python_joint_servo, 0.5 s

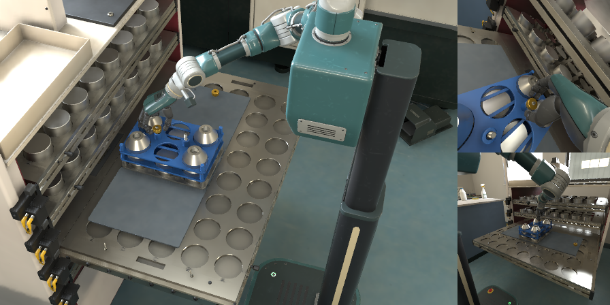R joints 33 47 -60 91 43 -36 15, 545 -155 145, 5 2 -100, 86 50 5, 32, tips 15 23 124, 24 70 125, 6 70 125, -10 40 63, -21 39 58. Torso joints 813. Base. Camera -23 999 1394, 19 -66 -73, -96 -29 1
arm.servo_j([0.570, 0.814, -1.045, 1.589, 0.744, -0.637, 0.255])
arm.gripper.move(0.032)
arm.move_thumb(0.015, 0.023, 0.124)
arm.move_index(0.024, 0.070, 0.125)
arm.move_middle(0.006, 0.070, 0.125)
arm.move_ring(-0.010, 0.040, 0.063)
arm.move_little(-0.021, 0.039, 0.058)
torso.move(0.813)
base.move(0.000, 0.000, 0.000)

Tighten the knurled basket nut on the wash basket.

arm.servo_j([0.764, 0.789, -1.181, 1.318, 1.692, -0.733, -0.998])
arm.gripper.move(0.031)
arm.move_index(0.024, 0.071, 0.125)
arm.move_ring(-0.010, 0.040, 0.066)
arm.move_little(-0.021, 0.040, 0.059)
